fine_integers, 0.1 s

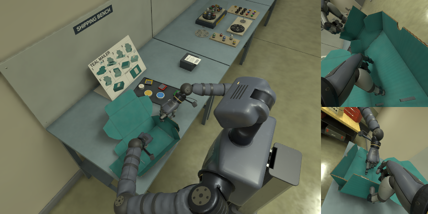R 429 -211 122, 12 25 -96, 42 87 28, 28, tips 17 17 107, 16 76 107, 6 44 74, -10 40 66, -21 39 60. L 491 -55 15, 26 -4 -96, 15 99 0, 63, tips 15 6 124, 15 -99 125, 6 -44 74, -10 -40 66, -21 -39 60. Base. Camera 107 454 1152, 30 -56 -77, -88 -47 -1
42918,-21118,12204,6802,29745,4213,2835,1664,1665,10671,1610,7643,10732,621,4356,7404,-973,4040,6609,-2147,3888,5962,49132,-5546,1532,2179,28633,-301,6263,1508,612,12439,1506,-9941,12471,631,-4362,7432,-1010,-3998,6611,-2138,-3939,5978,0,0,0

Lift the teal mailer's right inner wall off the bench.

44006,-17612,12193,6813,29750,4239,2764,1606,1728,10663,1574,7651,10731,642,4357,7398,-978,4062,6601,-2128,3889,5968,48853,-5367,33,2134,28807,-338,4763,2550,-561,12612,1696,-9882,12484,629,-4382,7396,-1016,-3996,6619,-2114,-3942,5987,1,-1,4
